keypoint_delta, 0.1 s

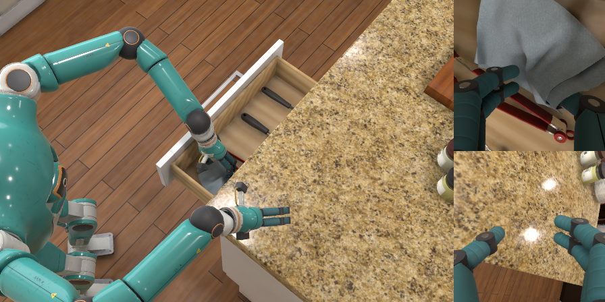R 95 1222 407, 63 71 30, 77 -61 -18, 59, tips 0 -39 145, 12 37 147, -12 38 146. L -28 1555 670, 29 92 -26, -84 38 39, 24, tips 0 21 145, 12 -20 146, -12 -20 146. Camera 1591, -1 90 43, 100 1 0

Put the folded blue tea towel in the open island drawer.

R500500500497503501503497499t500500500i500500500m500500500 L497498503485506509504501500t500507500i500493500m500493500
